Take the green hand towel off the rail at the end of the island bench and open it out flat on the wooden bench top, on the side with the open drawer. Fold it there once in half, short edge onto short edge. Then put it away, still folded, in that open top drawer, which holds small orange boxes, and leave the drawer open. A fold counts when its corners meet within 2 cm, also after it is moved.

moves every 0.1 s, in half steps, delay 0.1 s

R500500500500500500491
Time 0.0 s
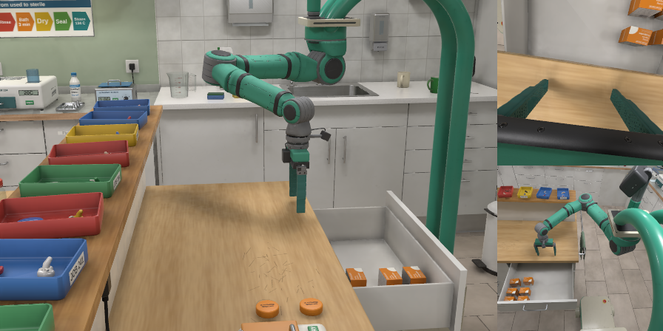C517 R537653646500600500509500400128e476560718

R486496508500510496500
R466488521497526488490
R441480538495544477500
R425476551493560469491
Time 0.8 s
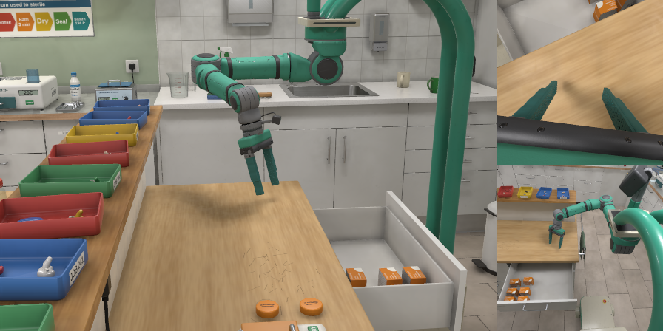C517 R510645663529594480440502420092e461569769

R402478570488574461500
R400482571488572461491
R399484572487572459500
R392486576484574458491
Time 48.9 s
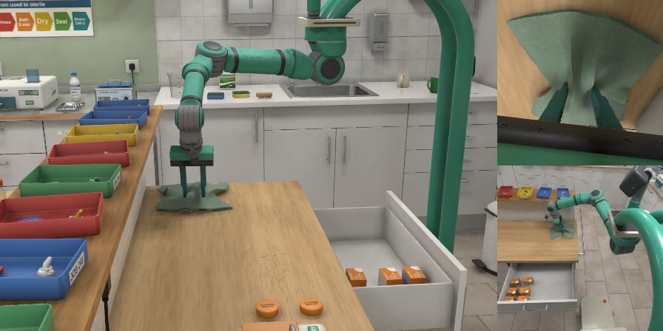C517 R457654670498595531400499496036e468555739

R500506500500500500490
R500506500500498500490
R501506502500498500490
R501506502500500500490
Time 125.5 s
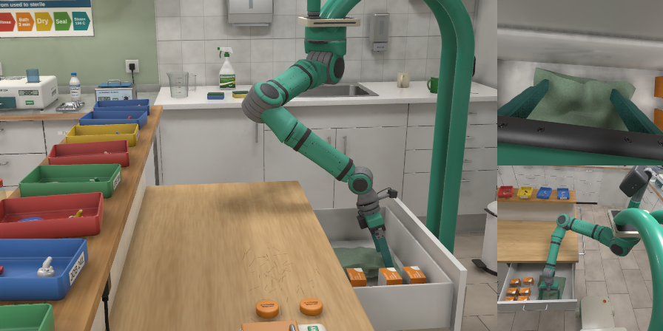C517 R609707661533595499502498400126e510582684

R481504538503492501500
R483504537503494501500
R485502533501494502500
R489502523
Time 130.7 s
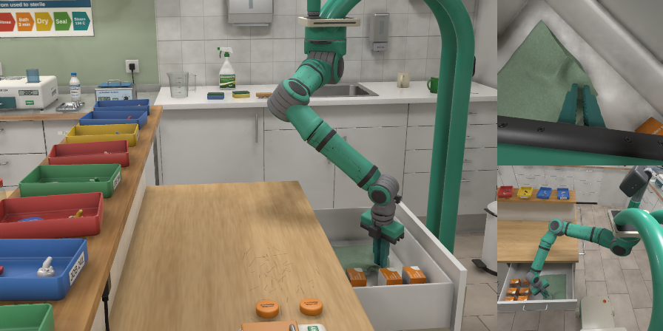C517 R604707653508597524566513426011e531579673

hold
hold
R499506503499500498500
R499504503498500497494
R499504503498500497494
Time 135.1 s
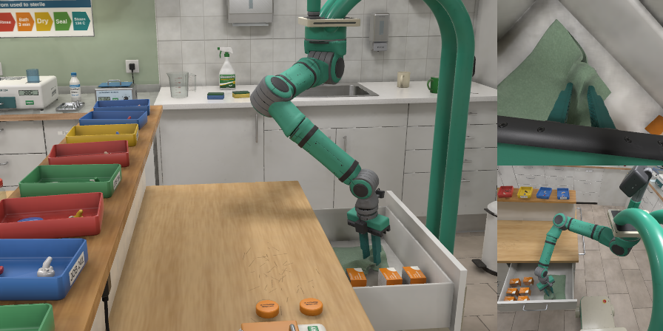C517 R599707658517597515566500425031e518577678

hold
R498508501501500502490
R499508503501500502490
R499508503500500500490
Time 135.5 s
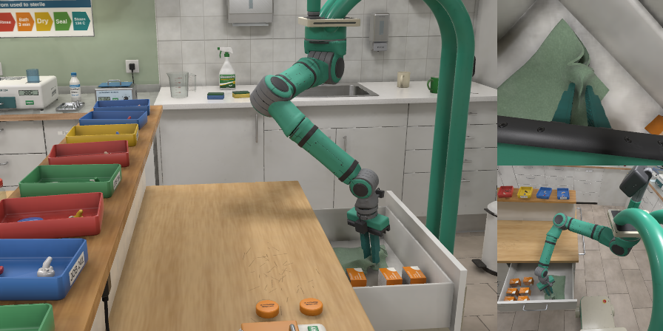C517 R599707658516597516566501425022e518576678

hold
R498506501
hold
R498508501501500502494
hold
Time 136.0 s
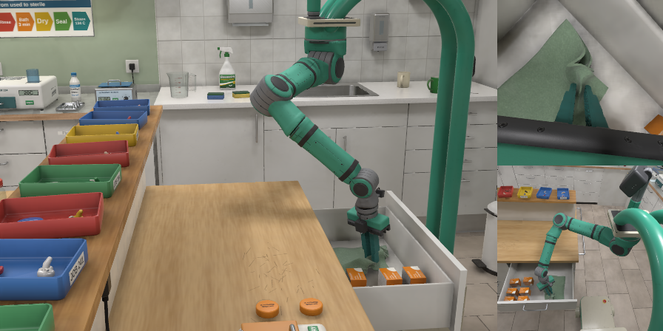C517 R599707658517597515566501425016e518576678

R499508503500500500500
hold
hold
R498494501
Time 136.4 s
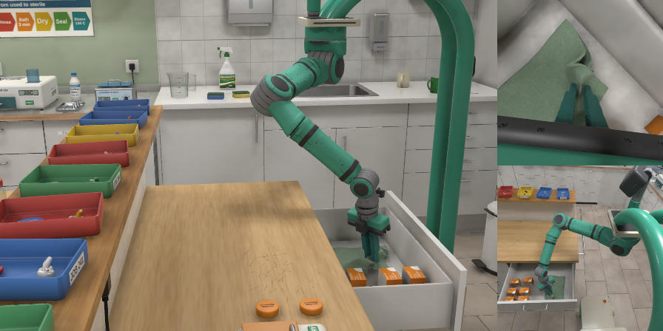C517 R599707658516598515566501425016e518576678

R497484502
R498472504
R498458504
R497446502
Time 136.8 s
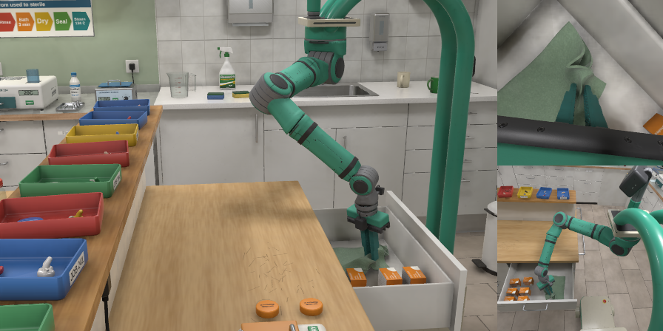C517 R598702659516597515566501425016e517572679

R495442503501500497500
R495440503
R495440503
R497452502
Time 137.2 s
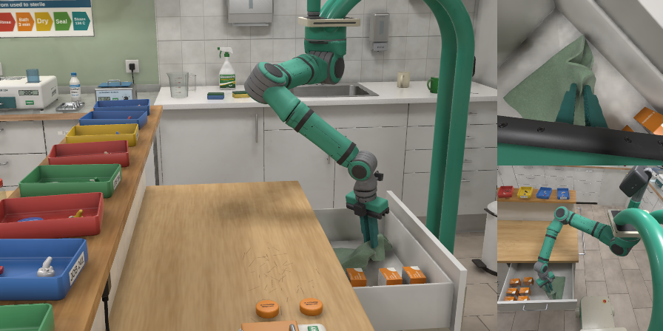C517 R597690659517597515566500425016e512564681

R497464502
R498482501
hold
hold
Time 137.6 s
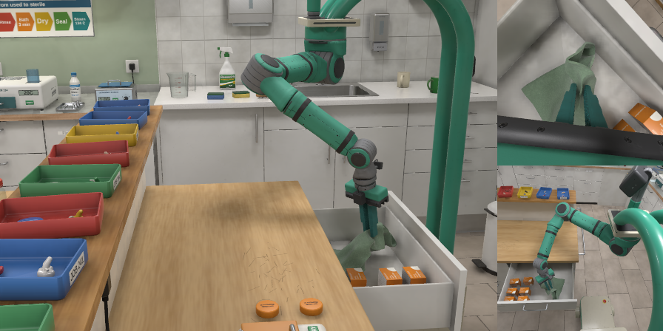C517 R597684660517597515566500425016e511560682

hold
hold
R498506504
R495514508498500501500
R491524512e503504498
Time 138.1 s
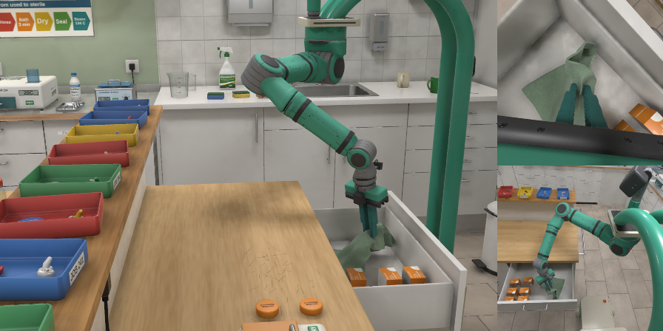C517 R596685660517597515566500425016e511561682

R488528515
R483530518498498501500
R480528521
R480528521499500503500
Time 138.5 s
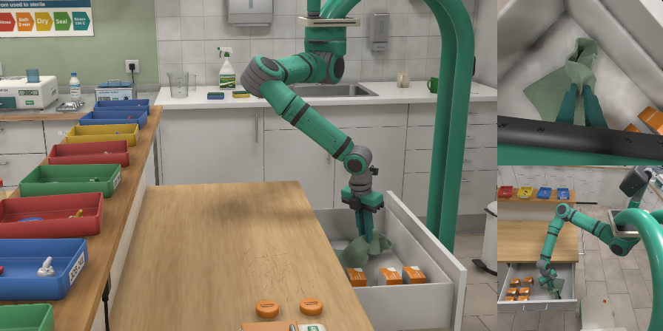C517 R593692664516598514567500425016e510563683

R482528520
R484528519498500504500
R484524517
R488520515
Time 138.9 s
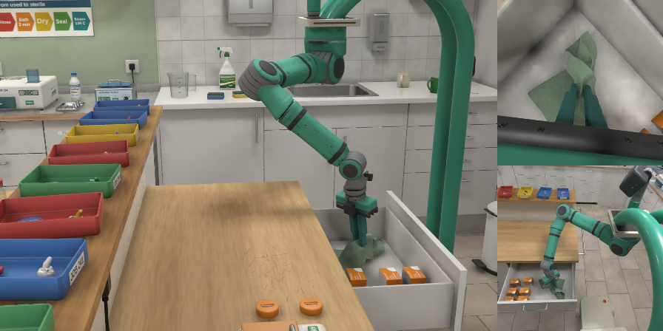C517 R589697668514598513566500425016e509565683

R490516511
hold
hold
hold
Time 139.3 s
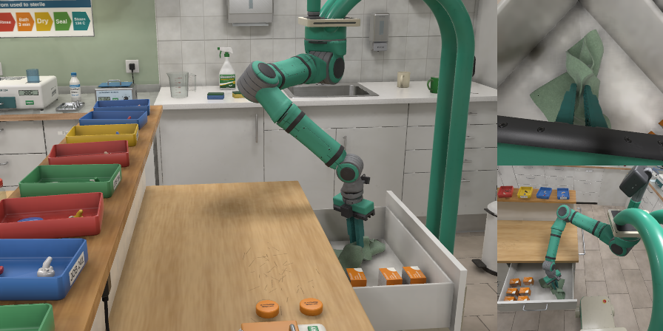C517 R588699669514598513566500425016e508567684

hold
R507496493
R516492483500502500500
R526490470500504500500
R533490461502504499500
R533498461502504496500
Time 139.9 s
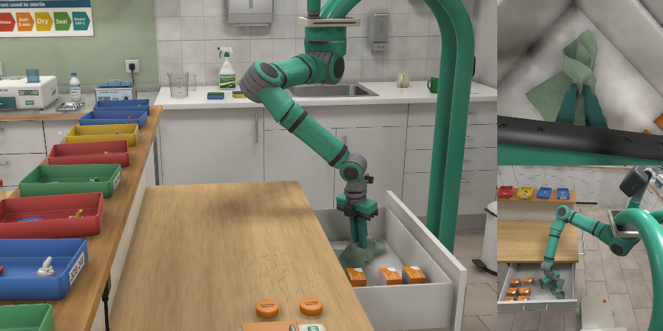C517 R592698665515598513565500424015e512567681

R527508464
R525514464501504497500
R524516466501504497500
R520514471501504497500
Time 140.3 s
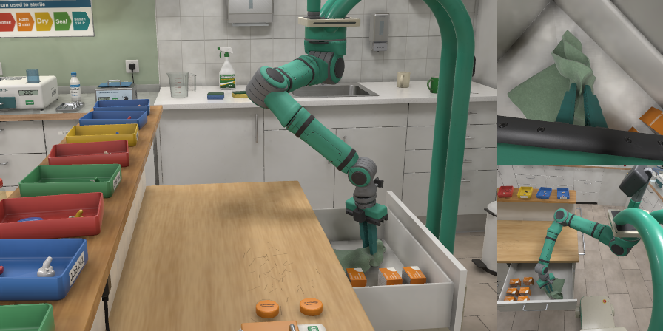C517 R598700657517597515563501423015e517572679

R514510480
R508506490
hold
hold
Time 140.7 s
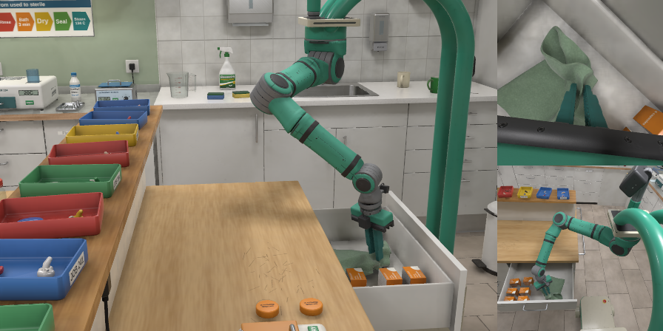C517 R601702654518597515562500422015e518575678

hold
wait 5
R497512499500502500500
R496522498
R497524499
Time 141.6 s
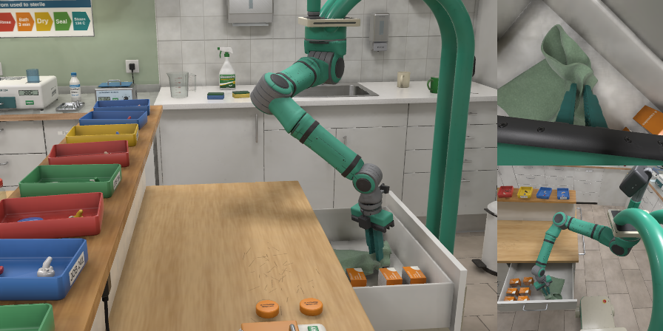C517 R601703654518597515562500422015e519576678

R498520501500500500510
R497514502500500500509
R496508500500500500515
R494504501e500494500
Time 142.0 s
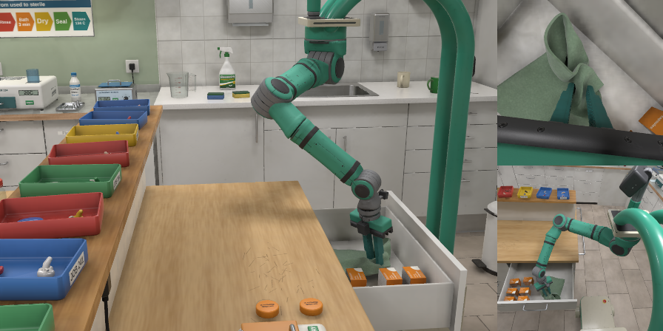C517 R600707654518597515562500422029e519578678

R493504504500500500515
R491502505
R490502506500500500515
R491502505
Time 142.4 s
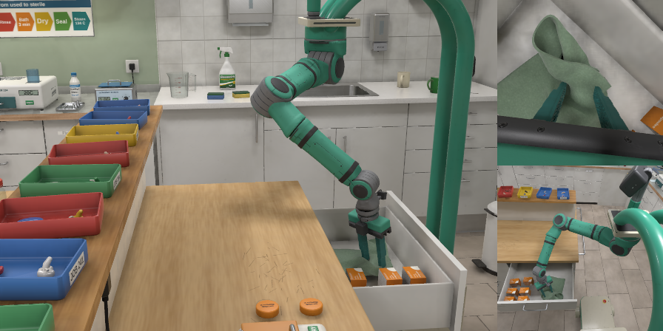C517 R599707654518597514562500422069e518577679

R495502503
R497502502
R497500502500502500504
R497490502498502501500
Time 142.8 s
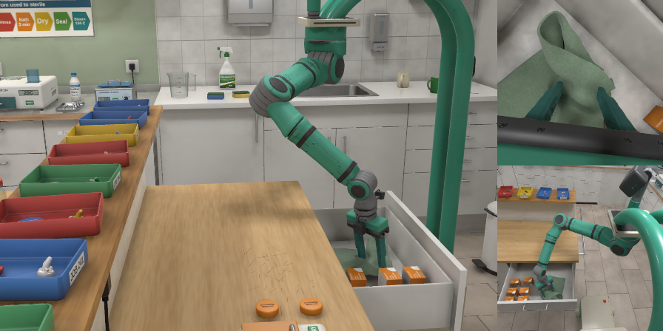C517 R598707655518597514562500421075e517577679

R497480502499504503505
R494470506498512504500
R490466511498520504506
R483468515499526506500
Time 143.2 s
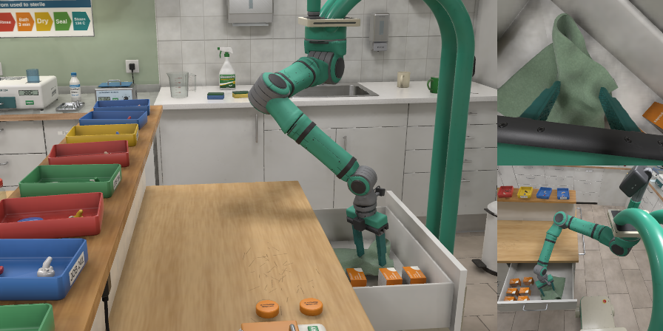C517 R597702656517598512557500418086e515571680

R481474519499532506507
R480478521499534506500
R479480520499534506504
R484484517498528504500
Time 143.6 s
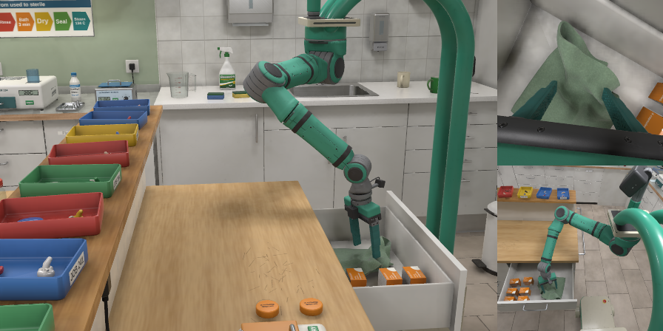C517 R593697660516599507536500407097e512564682

R488488512498520504500
R493494507499510503500
hold
hold
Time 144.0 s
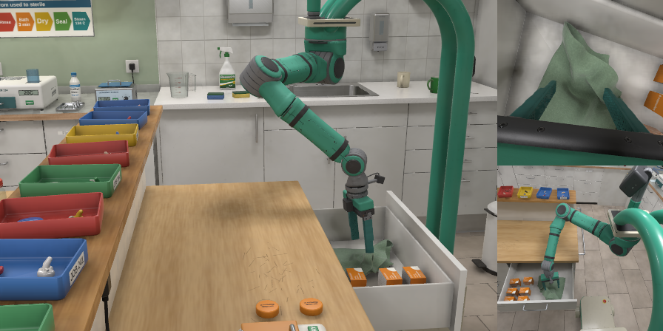C517 R591695662514599503524500403097e510562683

hold
hold
R497504502501508502496
R489510505500516504490e491516505
R481518507500524507500
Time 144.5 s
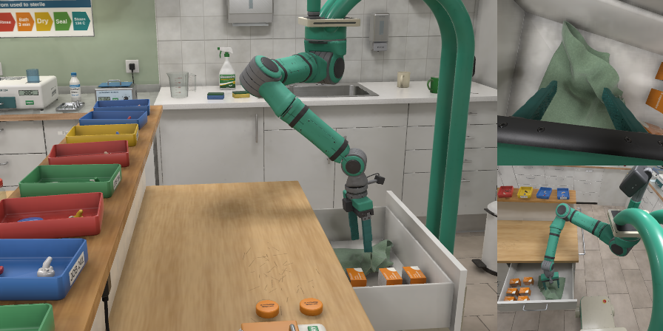C517 R590696662513599503519501402087e510563683

R476524510499530510494
R476526510499532510500
R476526510499532510500
R479528508500526507500
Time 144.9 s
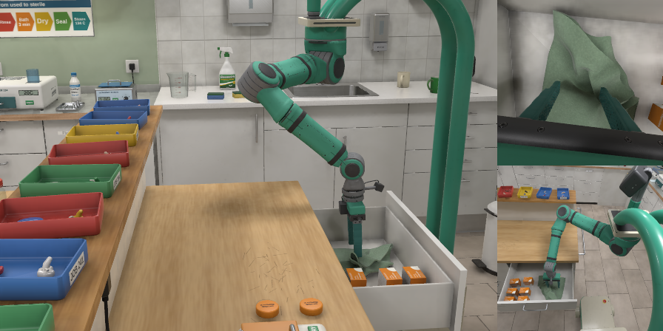C517 R584701664506600500496501400081e508568684

R485528507499518506500
R490524504499510503500
R495520503501504502497e493532507
R497516499e487536513
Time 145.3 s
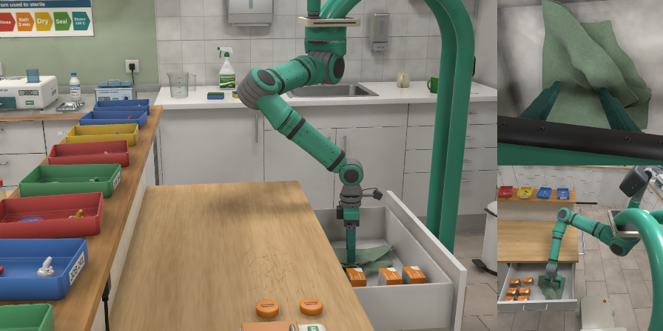C517 R582706665504600500487500401079e507574685

R497512499e488532512
R498508501
hold
hold
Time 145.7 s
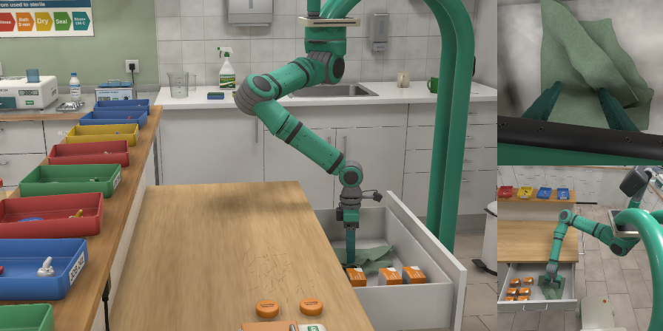C517 R582707665504600499487499401077e505577687

hold
hold
R498506501498500501500
R498504501494500501500
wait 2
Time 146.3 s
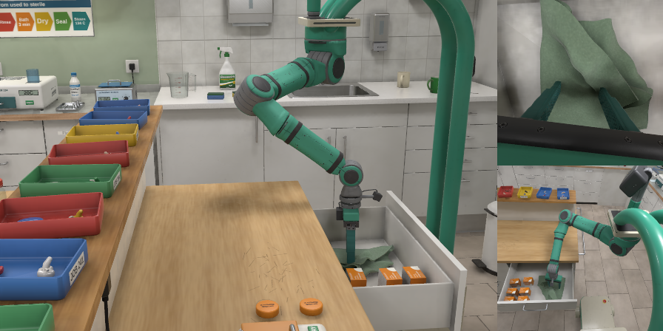C517 R582707665503600495487496401077e505578687

hold
R492504502
R487504506501498502500
R477504509501496502500
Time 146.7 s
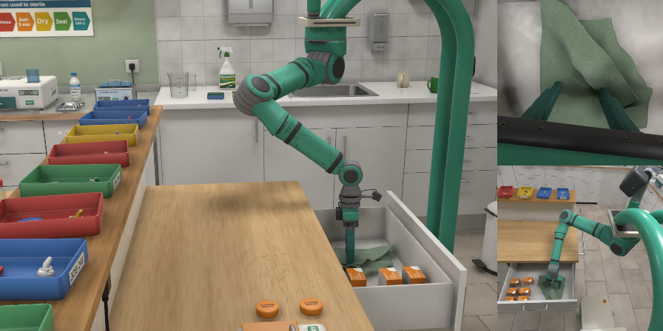C517 R581707665503600495488496401078e504577688

R472504512501496502500
R470504512503494501500
R470504512504494502500
R468504513502494503500
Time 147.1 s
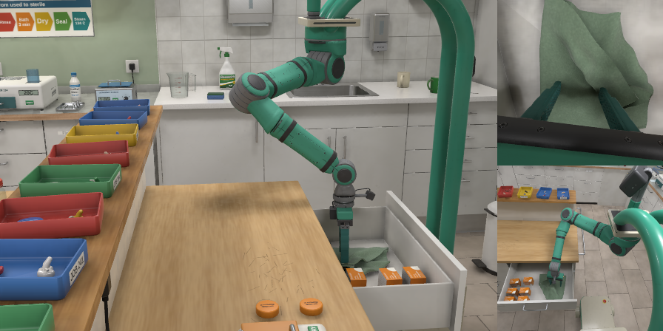C517 R576707667503600496492496400078e501575690

R471504513502494503500e478506521
R474504511e475516525
R481504507501496502500e480516521
R489504505e490510511
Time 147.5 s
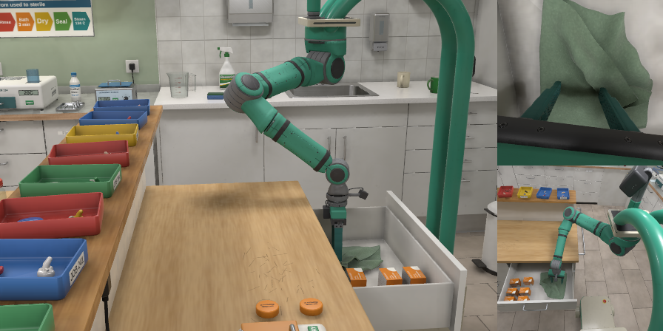C517 R571707669502600495495495400078e496577695

hold
hold
R497492502504500500500
R501478502506500499495
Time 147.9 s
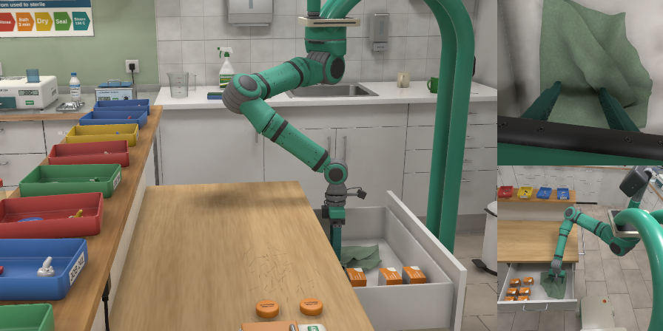C517 R570706669502600496496496400078e495577695

R512466497505502497500
R530456491506502494489
R549454484505502490500
R566460481503502486491
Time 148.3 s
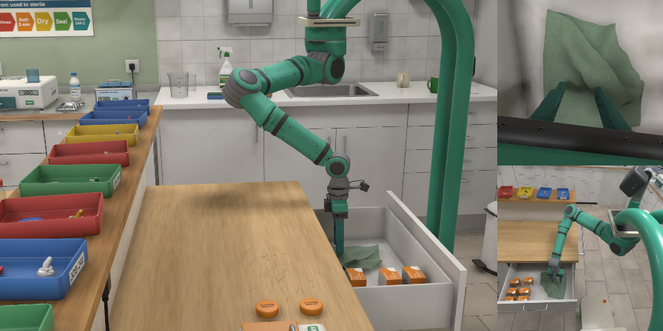C517 R576698667507600500494500400061e496572694

R570474480501502486500
R569486479499502487493
R568498477500504488500e527520479
R565506479499506491497
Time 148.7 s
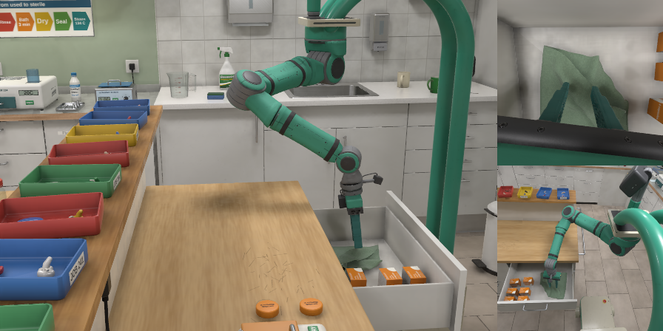C517 R591695663516599500492501400045e501575690

R552506485499504491500
R536506490499502494500
R519504493
hold
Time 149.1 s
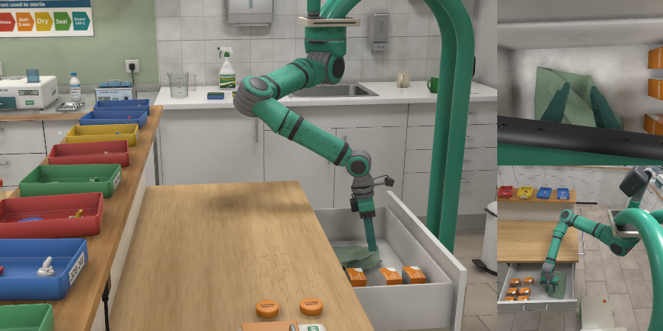C517 R600696660520598499490501400042e505579687

hold
hold
R504508502499502498500
R510516505496502498504
R515526505494502499500
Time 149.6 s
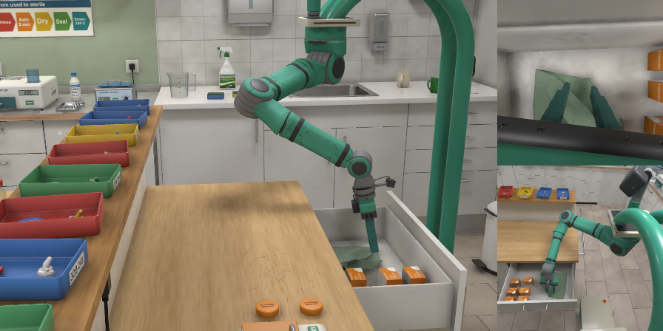C517 R601698661521598498489500401044e505581687

R518532506494502499500
R514534503496502500500
R507530500
R503524501
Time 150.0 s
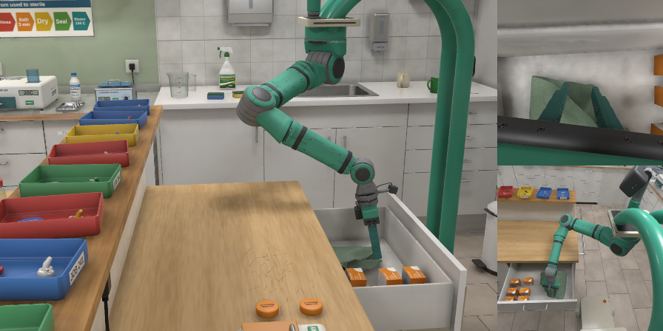C517 R603704661520598495488497401046e507587687

R501520502
R500514500
R500510500
hold
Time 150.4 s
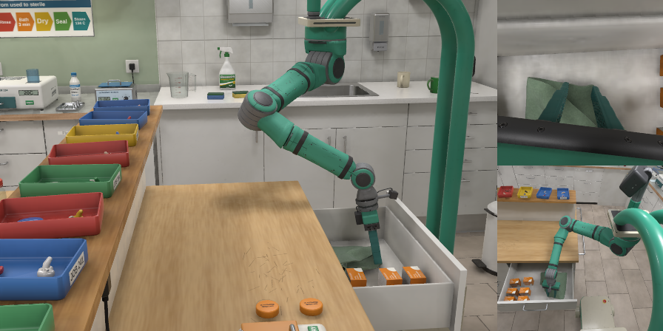C517 R604708662521598495488497401046e508590687

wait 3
R500504500
hold
R500504500
hold
R500506500
R500506500499500498490
hold
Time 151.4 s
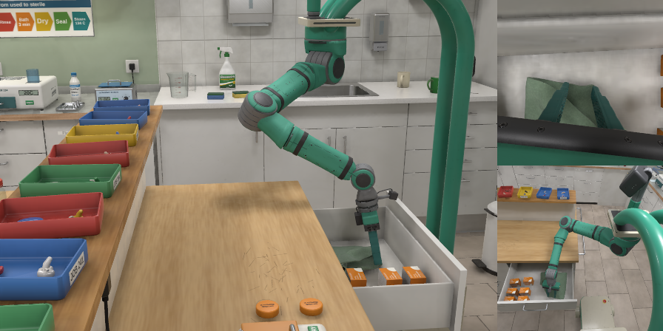C517 R604708661521598494488496401037e508590688

R501506502500500500497
hold
R499506503502500499490
R499506503502500499500
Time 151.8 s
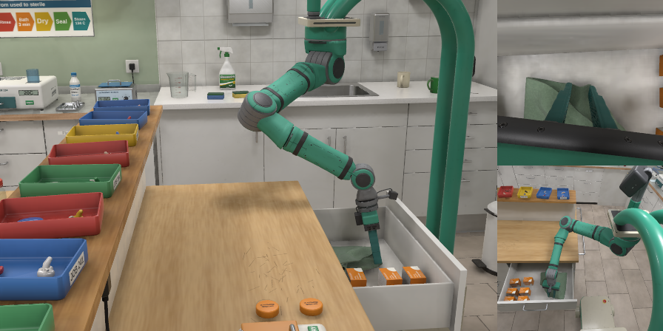C517 R604708661521598493488496401025e507590688

R499506503503500501490
R499506503503500501490
R499506503500500500496
hold
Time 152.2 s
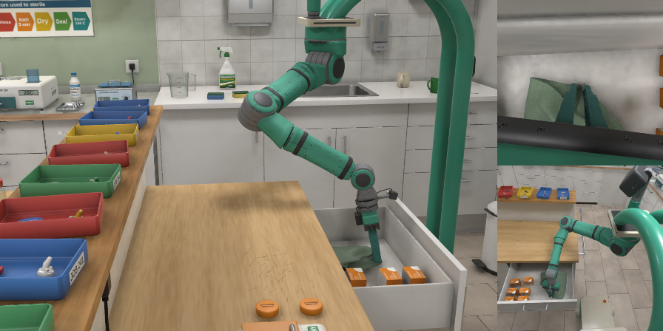C517 R604708661521598493488496401012e507590688

hold
R499508503
R499508503503500501494
R499506503503500501494
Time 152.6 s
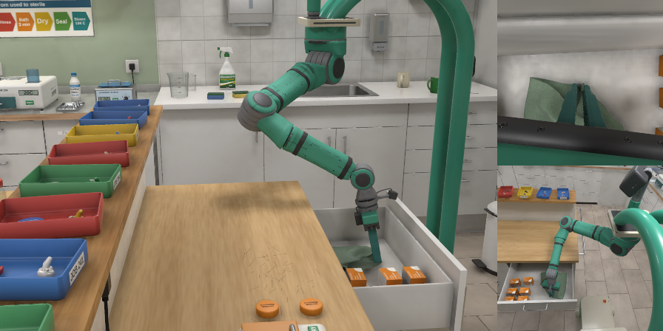C517 R604708661521598493489496401006e507590688

hold
hold
hold
R499508503502500499490
hold
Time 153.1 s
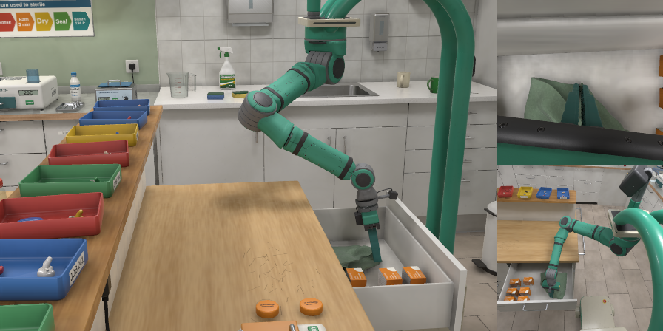C517 R604708661521598494489496401004e508590688

hold
R501506502
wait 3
R498494501497500499500
R497486502494500499500
R495474503490498499500
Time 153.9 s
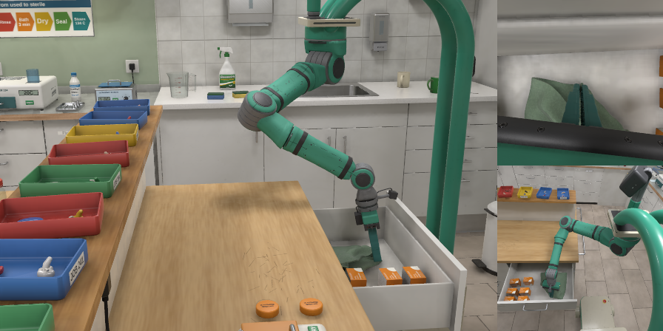C517 R603707662521597492489495401004e506590688

R493460504486496499500
R491450505482494497500
R487448506476492496500
R485446507476490496500
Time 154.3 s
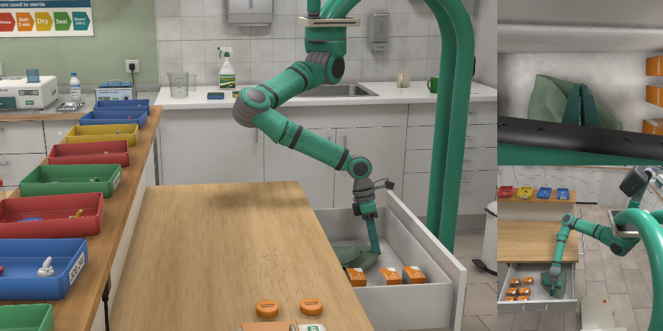C517 R602698662523596482492484402004e499587693

R489446509476490496500e458486538
R493454507479492496500e466490533
R493468504483496496500e475496527
R496484500492498498500e486498516
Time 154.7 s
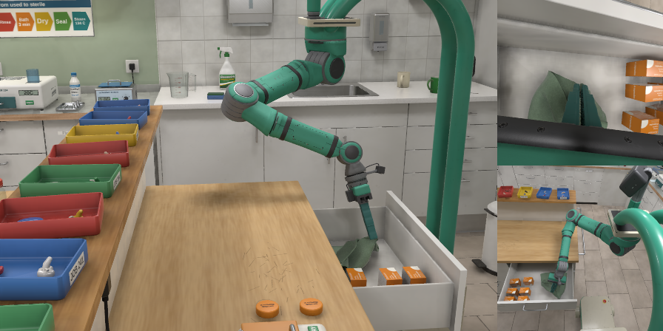C517 R600688664527591469497468405004e492584700

hold
R500498500
hold
hold
hold
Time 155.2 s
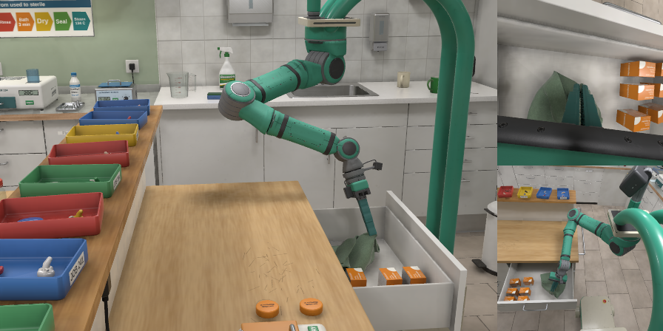C517 R599687664528590467497466406004e491584701

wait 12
R498494501
R497488502498496501500
R493482504498494501500
R491478505499494498500
R491474505499494498500
